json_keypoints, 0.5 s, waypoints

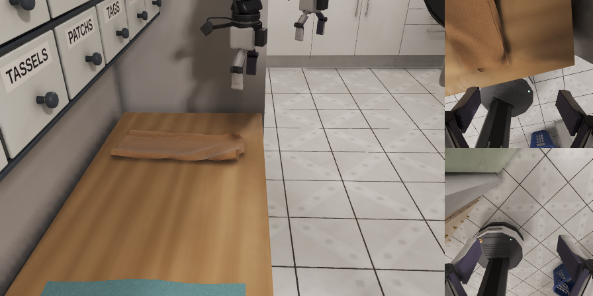R 679 -249 999, 0 0 -100, 0 -100 0, 96. L 550 169 993, 1 1 -100, 46 -89 0, 96. Camera -99 808 1326, 66 -57 -49, -66 -75 -2
{"right": {"points": [679.7, -248.7, 1118.7, 679.4, -190.6, 998.7, 679.4, -306.6, 998.7]}, "left": {"points": [548.7, 168.1, 1112.8, 576.3, 117.8, 992.6, 523.1, 220.6, 993.1]}}

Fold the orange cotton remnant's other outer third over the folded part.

{"done": true}
